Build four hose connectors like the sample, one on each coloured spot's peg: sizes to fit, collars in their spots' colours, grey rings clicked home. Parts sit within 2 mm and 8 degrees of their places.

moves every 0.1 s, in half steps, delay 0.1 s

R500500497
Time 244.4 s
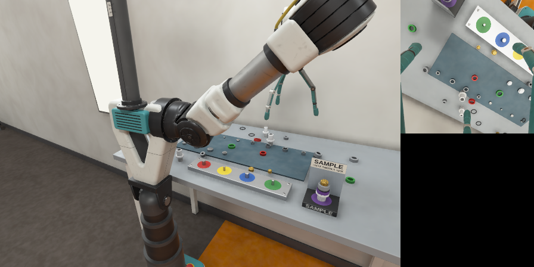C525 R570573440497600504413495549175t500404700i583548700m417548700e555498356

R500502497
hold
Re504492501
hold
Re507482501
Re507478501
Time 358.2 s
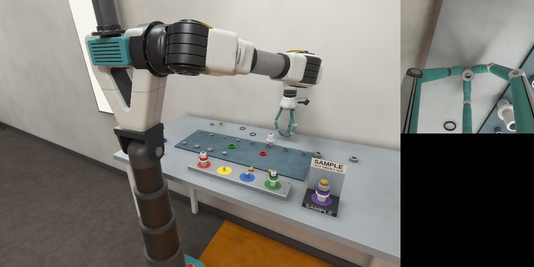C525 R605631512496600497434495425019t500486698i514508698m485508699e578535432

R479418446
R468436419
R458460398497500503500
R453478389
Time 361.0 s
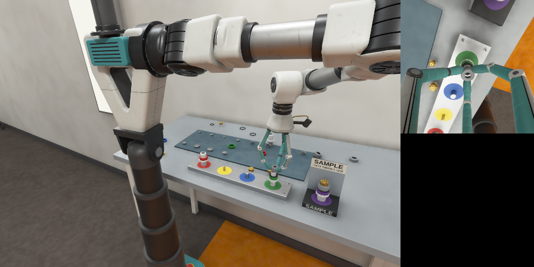C525 R562616415491599494435490425019t500486698i514508698m485508699e573507340

hold
hold
Rt500519494i471485487m531483485
R499500501
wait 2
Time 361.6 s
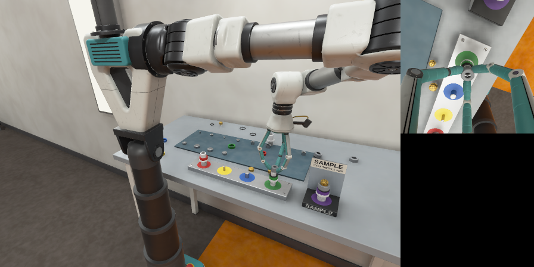C525 R562616415491599494435490425019t500486698i513508698m485508699e573507340

Rt500518494i473486488m530483486
hold
Ri474486488m529484486
hold
hold
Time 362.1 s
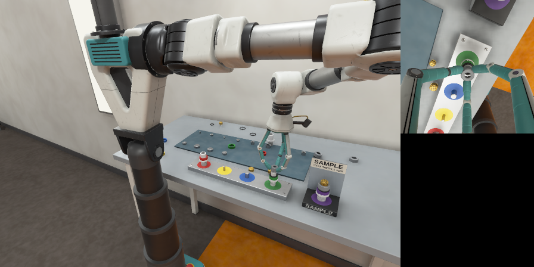C525 R562616415491599494435490425019t500485698i514508698m485508699e573507341

R497502497501500499500
R494502495503500497500t500517495i474487489m528484487
R493504493
R494504495503500497500
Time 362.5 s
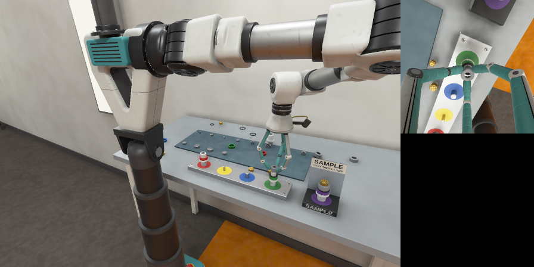C525 R561616415492600495434491425019t500485699i514508698m485508699e573507340

R497504497503500497500i475487489m528485487
Rt500516495i477488490m527486488
Rt500515495m526486489
Ri478489491m525486489
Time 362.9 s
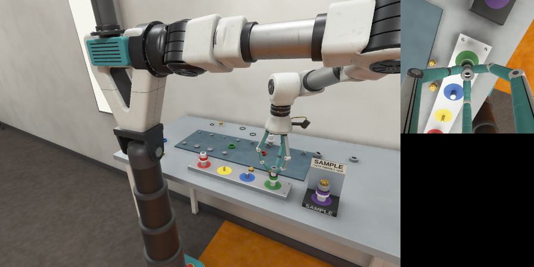C525 R561617415493600496434493425019t500485699i514508698m485508699e572506340

R499500499
Rm525487489
Rt499514495
R499502499
R499504499
R499506499
R499510499t499515495m526486488
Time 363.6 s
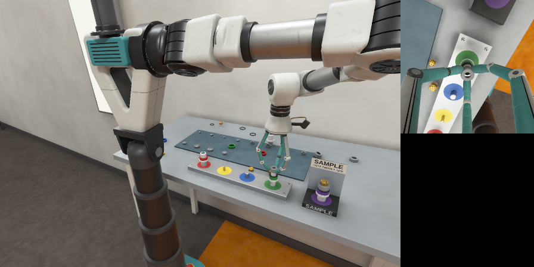C525 R561617415493600496434493425019t500485699i514508699m485508699e572506340

R499512499
R499512499
R499512499
R499512499
